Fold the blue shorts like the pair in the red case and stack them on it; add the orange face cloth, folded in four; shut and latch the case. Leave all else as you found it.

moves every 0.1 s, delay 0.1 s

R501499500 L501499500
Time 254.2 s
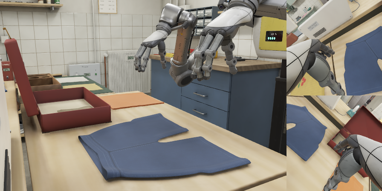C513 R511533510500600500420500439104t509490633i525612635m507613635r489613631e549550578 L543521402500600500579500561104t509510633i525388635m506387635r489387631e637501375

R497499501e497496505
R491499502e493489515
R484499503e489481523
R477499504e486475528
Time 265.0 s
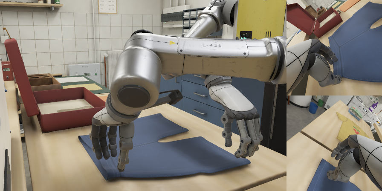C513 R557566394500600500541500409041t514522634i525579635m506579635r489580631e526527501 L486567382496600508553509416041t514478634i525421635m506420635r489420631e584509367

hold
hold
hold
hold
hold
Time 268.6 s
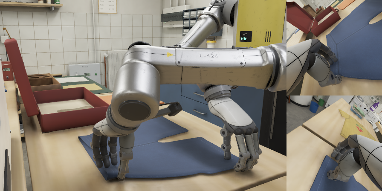C513 R557573394500600500542500409041t514522634i525579635m506579635r489580631e526528501 L486572382496600508552509415041t514478634i525421635m506420635r489420631e583511369

hold
hold
L501500501
L501501501
Rt500501499
L500502502
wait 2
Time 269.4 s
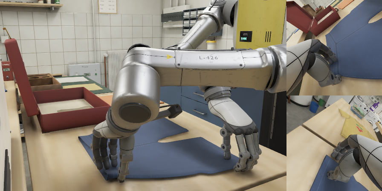C513 R557573394500600500542500409041t514522634i525579635m506579635r489580631e526528501 L486573382496600508552508415041t514478634i525421635m506420635r489420631e583512369

L501501501t500499500r500502500
Lt500494500i500503500m500501500r500505500
Rt500501501 Lt501491499i500505500m500502500
Lt500491499r500503500
Lt500495499m500503500r500503500
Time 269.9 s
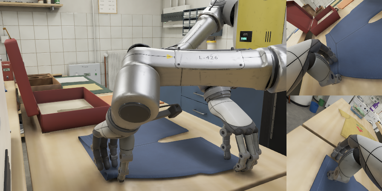C513 R557573394500600500542500409041t514522634i525579635m506579635r489580631e526529501 L486573382496600507553508415036t514474634i525423635m506421635r489424631e583512369

Lt500499500r500504500
Lt499501501
Rt500502500i500499500r500499500
Rt501505500i500496500m500496500r500496500 L501501501t500490498i500507499m500505499r500501500
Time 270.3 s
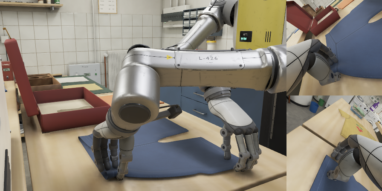C513 R557573394500600500542500409040t514523634i525579635m506579635r489580631e526528501 L486573382496600508552508415030t515470633i525425635m506423635r489428631e583512369

Ri500495500m500495500r500495500 L501502501t502476492i499515496m500509498r500502500
Rt501506500i500495500m500495500r500495500 Lt504464485i498521493m500512496
Rt501506500i500495500m500495500r500495500 Lt502473488i498516494m500511497r500503500
Rt501506500i500495500m500495500r500495500 L500500501t501481491i498514495m500508498r500504500
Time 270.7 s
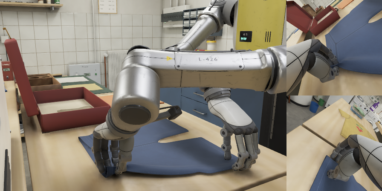C513 R557573394500600500542500409034t514525635i525574635m506574635r489575631e526528501 L486574383496600508552509415002t519452628i524436633m506431633r489430631e583512369

Rt501507500i500495500m500495500r500495500 L500501501t501481491i499515495m500507499r500504500
R501501501t501507499i500495500m500495500r500495500 Lt501480490i499517494m499508498r500504500
Rt501503499i500495500m500495500r500495500 L501502501t501479490i498518494m499509498r500503500
R501502501i500494500m500495500r500495500 Lt502479489i497519493m499510497r500503500
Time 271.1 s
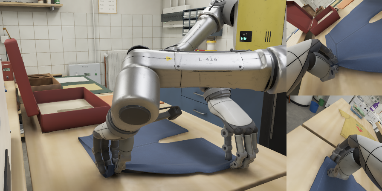C513 R556573394499600500542500409026t515527635i525569636m506569635r489569631e526528501 L486574383496600508552509415000t519451629i524435634m507434634r489434631e583512369

Ri500494500m500495500r500495500 Lt502478489r500503500
Ri500494500m500495500r500495500 Lt502477488i498520492m500510496
R501502501i500494500m500495500r500495500 Lt502477488r500502500
Ri500494500m500495500r500495500 Lt502476488
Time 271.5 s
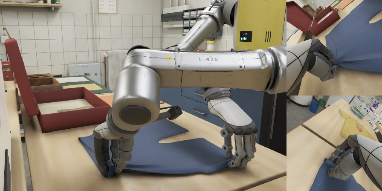C513 R557573394500600500542500409017t515528634i525561636m506562635r489562632e526528501 L486574383496600508552509415000t519451629i523436635m506436634r489439631e583512369

Ri500493499m500495500r500494500 Lt502476488
Ri500493499m500495500r500494500 L500502501t502476488i498521492
Rm500494500r500494500 Lt502476487i498521491m500511496r500501500
Rt501506499i499498499m500499499 Lt502476487i498522491
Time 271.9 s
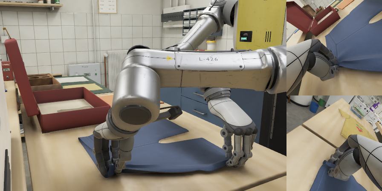C513 R557573394500600500542500409010t515528634i525553635m506555636r489555632e526528501 L486574383496600508552509415000t519451630i523436635m506435634r489440631e583512369

Rt502522495i497491497m500495497 Lt502475487
Rt504536488i496485493m499492495 Lt502475487m499511496r500501500
Rt505540483i495483491m499490495 L501502501t502475487
R502503501t505539483i495481490m499490495 Lt502475487
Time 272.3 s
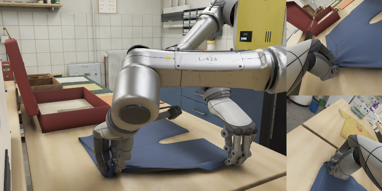C513 R556573394500600500542500409001t516533634i523549634m506551634r489552632e526528501 L486574383496600508552509415000t519451630i523436635m507436635r489441631e583512369

Rt505539482m500489495 Lt502474486
R501502501t505540482 Lt502474486
Rt505540482m500489494 Lt502474486
Rt505540481 Lt502474486
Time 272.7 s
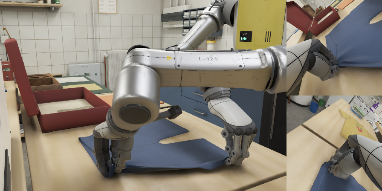C513 R557573394500600500542500409000t516534634i524549634m504550634r489551632e526528501 L486573383496600508552509415000t519451630i523436635m506437635r489441631e583512369

Rt505540481 L500503501t502474486i499523490
Rt505540481 Lt502474486
Rt505540481 L501503501t503474486m500511495r500501500
Rt505540481 Lt503474486i491517492m499512495
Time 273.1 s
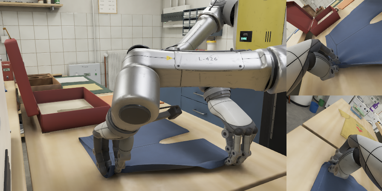C513 R557573394500600500542500409000t516535634i524549634m507550635r489551632e526528501 L486574383496600508552509415000t519451630i531440634m506436635r489441631e583512369

Rt505540481 L501502501t503474486i490516493r500501500
Rt505540481 Lt502475486
Rt505540481 Lt502475486i493520491r500501500
Rt505540481 Lt502475487m501511496
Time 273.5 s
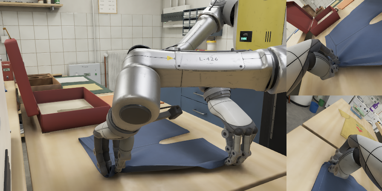C513 R557573394500600500542500409000t516535634i524549634m507550635r489551632e526528501 L486574383496600508552509415000t519449630i528438635m505438634r489443631e583512369

Rt505540481 Lt502475487
Rt505540481 L500503501t502475486
Rt505540481 Lt503475486i492521491m499512495r500501500
Rt505540481 L501502501t503475486
R501503501t505540481 Lt503475486i494523490
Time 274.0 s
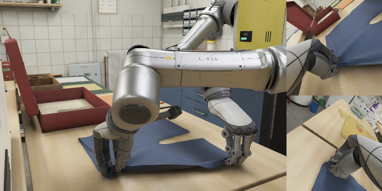C513 R557573394500600500542500409000t516535634i524549634m507550635r489551632e526528501 L486574383496600508552509415000t519449630i527438636m507438635r489443631e583512369

Rt505540481 Lt503475486i498525489
Rt505540481 Lt503475486
Rt505540481 Lt503475486
Rt505540481 Lt503475486
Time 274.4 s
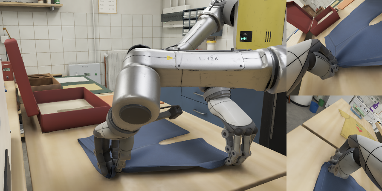C513 R557573394500600500542500409000t516535634i524549634m507550635r489551632e526528501 L486573383496600508552509415000t519449630i523435636m506441634r489444631e583512369

Rt505540481 Lt503475486
Rt505540481 Lt503475486
Rt505540481 Lt503475486
R501500502t505540481 L500501501t503475486
R501496503t505540481 L500499502t503475486
R500490504t505540481 L499495503t503475486
R499484505t505540481 L499491505t503475486
